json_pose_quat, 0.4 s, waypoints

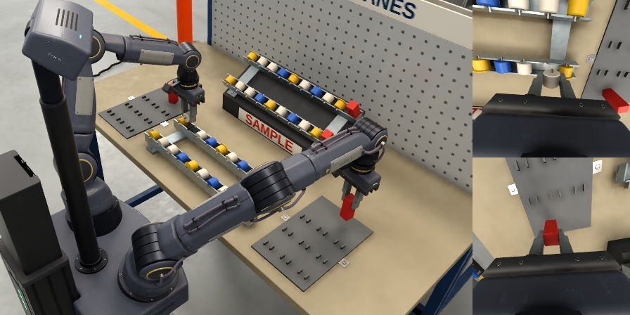R 555 -402 110, 0 0 -100, 12 99 0, 27. L 475 208 86, 0 0 -100, -1 100 0, 31. Base. Camera -319 -851 1025, 53 55 -65, 74 -67 4
{"right": {"position": [0.555, -0.402, 0.110], "rotation": [0.001, -0.060, -0.998, 0.000], "gripper": 0.027}, "left": {"position": [0.475, 0.208, 0.086], "rotation": [0.000, 0.005, -1.000, -0.002], "gripper": 0.031}, "base": [0.000, 0.000, 0.000]}

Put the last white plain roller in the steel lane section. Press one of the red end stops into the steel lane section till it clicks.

{"right": {"position": [0.555, -0.403, 0.110], "gripper": 0.000}, "left": {"position": [0.474, 0.192, 0.073], "rotation": [-0.001, 0.005, -1.000, 0.001], "gripper": 0.000}}
